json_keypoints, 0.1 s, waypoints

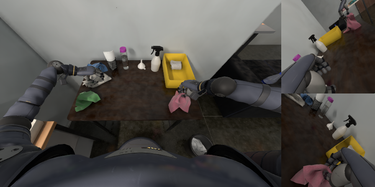R 417 -249 825, 0 -1 -100, 91 41 -1, 5, tips 15 40 122, 21 61 125, 4 59 124, -12 57 122, -27 58 109. L 545 290 803, 10 -30 -95, -33 89 -32, 40, tips 15 -19 124, 21 -75 126, 4 -75 126, -13 -75 121, -27 -77 109. Base. Head 0 57. Camera 120 0 1301, 54 0 -84, 0 -100 0
{"right": {"points": [417.4, -248.3, 945.4, 405.4, -254.1, 825.5, 428.4, -243.9, 825.4], "thumb": [15.0, 39.9, 122.0], "index": [21.4, 60.7, 124.5], "middle": [3.7, 59.5, 124.3], "ring": [-12.4, 56.8, 121.6], "little": [-27.2, 58.2, 109.3]}, "left": {"points": [532.4, 326.2, 916.8, 535.2, 317.4, 793.4, 554.8, 263.6, 812.4], "thumb": [14.5, -19.3, 124.2], "index": [21.0, -74.6, 125.6], "middle": [3.7, -74.7, 125.5], "ring": [-12.7, -74.8, 121.5], "little": [-27.4, -76.7, 109.0]}, "base": [0.0, 0.0, 0.000], "head": [0.002, 1.001]}

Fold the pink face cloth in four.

{"right": {"points": [425.1, -232.5, 959.9, 415.0, -237.0, 840.0, 434.3, -229.4, 839.9], "thumb": [16.4, 46.7, 119.8], "index": [20.2, 55.7, 122.7], "middle": [3.8, 56.8, 123.3], "ring": [-12.4, 56.7, 121.6], "little": [-27.0, 59.1, 109.3]}, "left": {"points": [533.4, 326.2, 916.3, 535.8, 317.1, 792.9, 555.4, 263.2, 812.1], "thumb": [14.6, -19.4, 124.4], "index": [20.9, -74.2, 125.6], "middle": [3.7, -74.2, 125.5], "ring": [-12.6, -74.6, 121.5], "little": [-27.1, -76.6, 109.0]}, "base": [0.0, 0.0, 0.001], "head": [-0.008, 0.999]}
